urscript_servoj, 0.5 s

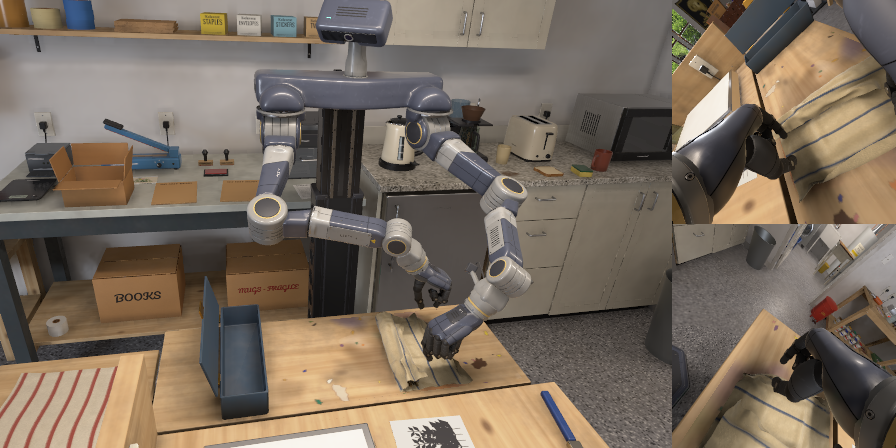R joints 8 64 -90 78 79 -50 -24, 414 134 74, 0 0 -100, 1 100 0, 13, tips 15 27 124, 16 67 125, 6 43 73, -10 40 65, -21 39 59. L joints 22 69 -85 43 110 -67 -80, 585 92 60, 0 0 -100, 1 100 0, 18, tips 15 -24 124, 16 -70 125, 6 -44 74, -10 -40 66, -21 -39 60. Torso joints 671. Base. Camera 1336 -342 777, -87 21 -44, 21 98 5
servoj([0.1455, 1.1125, -1.5791, 1.3578, 1.3727, -0.8662, -0.4271]) # right
rq_move(221) # right
set_thumb([0.015, 0.027, 0.124]) # right
set_index([0.016, 0.067, 0.125]) # right
set_middle([0.006, 0.043, 0.073]) # right
set_ring([-0.010, 0.040, 0.065]) # right
set_little([-0.021, 0.039, 0.059]) # right
servoj([0.3821, 1.2021, -1.4909, 0.7456, 1.9141, -1.1730, -1.4048]) # left
rq_move(208) # left
set_thumb([0.015, -0.024, 0.124]) # left
set_index([0.016, -0.070, 0.125]) # left
set_middle([0.006, -0.044, 0.074]) # left
set_ring([-0.010, -0.040, 0.066]) # left
set_little([-0.021, -0.039, 0.060]) # left
set_torso([0.671])
set_base([0.000, 0.000, 0.0000])

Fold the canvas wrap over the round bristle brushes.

servoj([0.1478, 1.1107, -1.5810, 1.3592, 1.3712, -0.8644, -0.4281]) # right
rq_move(209) # right
set_thumb([0.014, 0.024, 0.125]) # right
set_index([0.015, 0.069, 0.126]) # right
set_middle([0.006, 0.044, 0.073]) # right
set_ring([-0.010, 0.040, 0.066]) # right
set_little([-0.021, 0.039, 0.060]) # right
servoj([0.5048, 1.2222, -1.4690, 0.7396, 1.9177, -1.2778, -1.4986]) # left
rq_move(211) # left
set_thumb([0.015, -0.025, 0.125]) # left
set_index([0.014, -0.069, 0.126]) # left
set_middle([0.006, -0.043, 0.074]) # left
set_little([-0.020, -0.039, 0.059]) # left
set_base([0.000, 0.000, 0.0001])
